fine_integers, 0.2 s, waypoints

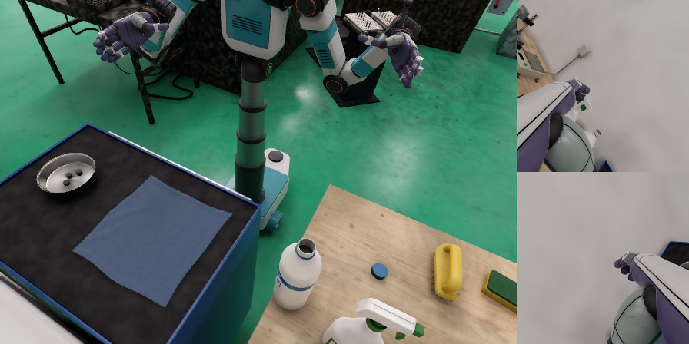R 481 -76 424, 59 80 10, 80 -58 -16, 93, tips 15 -36 108, 21 128 102, 4 131 105, -13 128 104, -30 118 84. L 223 457 429, 84 -54 5, -54 -84 3, 93, tips 15 37 105, 21 -131 99, 4 -132 103, -13 -133 99, -32 -124 76. Camera 978 517 779, -60 -28 -75, -48 88 5
48126,-7629,42377,-15834,-6428,-16163,9310,1463,-3562,10751,2137,12800,10223,380,13052,10502,-1266,12797,10431,-3044,11828,8427,22275,45674,42916,18493,-5052,19168,9310,1478,3683,10537,2143,-13083,9884,385,-13210,10295,-1275,-13291,9890,-3203,-12413,7632

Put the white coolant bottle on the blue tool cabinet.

48162,-7625,42338,-15836,-6431,-16166,9310,1463,-3762,10451,2134,13053,9905,387,13176,10345,-1266,13297,9931,-3144,12228,7827,22314,45678,42881,18494,-5049,19169,9310,1511,3659,10544,2133,-13000,9857,389,-13213,10288,-1267,-13295,9884,-3199,-12394,7595
